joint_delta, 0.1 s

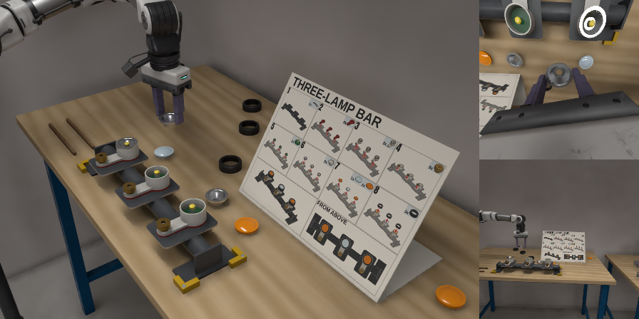R joints -11 104 87 112 77 87 65, 557 -329 169, 0 0 -100, -25 97 0, 51. Torso joints 683. Base. Camera 72 -1262 711, 50 68 -54, 80 -59 -1

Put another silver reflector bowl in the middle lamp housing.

R571507504490490497440490
